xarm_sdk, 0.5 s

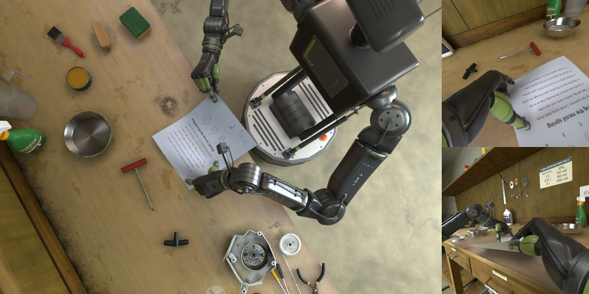R 394 -118 76, 21 87 -45, 80 11 58, 0, tips 17 44 126, 19 56 127, 6 45 62, -10 43 56, -22 42 51. L 559 56 12, 1 -40 -92, -100 0 -1, 68, tips 15 12 123, 15 -99 126, 6 -44 75, -10 -40 66, -21 -39 60. Camera 534 141 1072, -7 -11 -99, -85 53 0
right.set_servo_cartesian([393.8, -118.4, 75.8, 127.9, -42.3, 138.6])
right.set_gripper_position(0)
right.move_thumb(17.0, 43.8, 125.6)
right.move_index(18.7, 56.1, 126.8)
right.move_middle(6.2, 45.2, 62.5)
right.move_ring(-10.1, 42.6, 55.8)
right.move_little(-21.8, 42.1, 50.7)
left.set_servo_cartesian([558.8, 55.6, 11.8, -179.4, -23.5, -90.0])
left.set_gripper_position(603)
left.move_thumb(15.0, 11.9, 122.9)
left.move_index(15.4, -98.7, 125.6)
left.move_middle(6.0, -43.8, 74.6)
left.move_ring(-9.8, -40.2, 66.4)
left.move_little(-21.5, -39.3, 59.9)

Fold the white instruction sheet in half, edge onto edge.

right.set_servo_cartesian([437.9, -120.9, 109.8, 161.8, -63.5, 103.3])
right.set_gripper_position(1)
right.move_thumb(16.2, 60.9, 119.4)
right.move_index(19.1, 39.2, 120.1)
right.move_middle(6.2, 45.2, 62.4)
right.move_ring(-10.1, 42.7, 55.6)
right.move_little(-21.1, 41.3, 51.4)
left.set_servo_cartesian([556.9, 55.1, 5.4, -180.6, -23.2, -89.6])
left.set_gripper_position(471)
left.move_thumb(14.1, 9.8, 122.9)
left.move_index(14.4, -92.1, 126.7)
left.move_middle(6.0, -44.0, 74.7)
left.move_ring(-9.9, -40.5, 66.6)
left.move_little(-21.3, -39.4, 59.9)
